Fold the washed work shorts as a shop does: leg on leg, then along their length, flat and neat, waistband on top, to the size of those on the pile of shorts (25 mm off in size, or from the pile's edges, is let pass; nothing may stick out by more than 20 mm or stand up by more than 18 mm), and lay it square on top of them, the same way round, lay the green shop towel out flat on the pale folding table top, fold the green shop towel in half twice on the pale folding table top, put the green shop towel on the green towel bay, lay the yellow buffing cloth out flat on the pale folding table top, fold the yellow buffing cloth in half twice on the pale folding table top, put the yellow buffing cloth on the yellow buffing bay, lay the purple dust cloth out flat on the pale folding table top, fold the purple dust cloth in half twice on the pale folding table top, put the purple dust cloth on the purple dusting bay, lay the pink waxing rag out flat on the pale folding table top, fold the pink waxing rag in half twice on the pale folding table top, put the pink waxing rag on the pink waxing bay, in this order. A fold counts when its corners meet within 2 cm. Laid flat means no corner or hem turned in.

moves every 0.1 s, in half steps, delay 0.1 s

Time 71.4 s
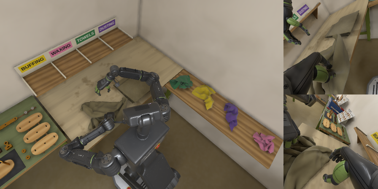C557 R446786433499600500411500455054t516512624i521581625m504581625r487582622l472584610e538761451 L466812386501600504511503401000t516464625i522450625m509447626r488453621l472451609e406782316

R502508480500470500500 L499496491514514501500
R504508479500470500500 L498496489513514502500
R504510479500470500500 L499496491513514502500
R501510478500470500500 L499496491513514499500
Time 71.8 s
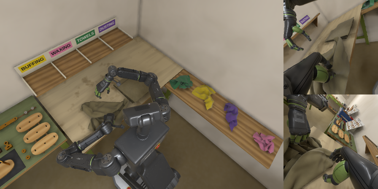C557 R447788429499600500423500436054t516512624i521581625m504581625r487582622l472584610e535761451 L465811385501599513500513401000t516464625i522450625m509447626r488453621l472451609e405782308

R500510477500468500500 L499496494513514499500
R500510477500470500500 L498498492512512500500
R502512476500470500500 L499498491511512498500
R501512474500470500500 L499498491512514497500
